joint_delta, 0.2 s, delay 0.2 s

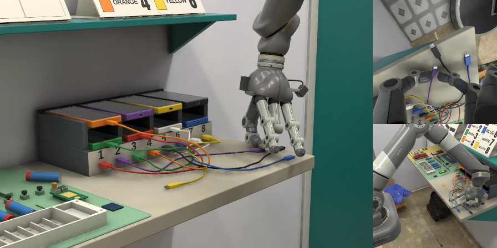R joints -28 50 -39 101 -108 -63 2, 611 46 12, -3 21 -98, -90 41 11, 11, tips 0 -19 158, 30 123 159, 0 15 159, -30 124 158. Torso joints 781. Camera -204 1061 352, 70 -68 -22, -70 -72 -1

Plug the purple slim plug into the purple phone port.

R398560435435400472682499t500502500i500502498m500500501r500502498
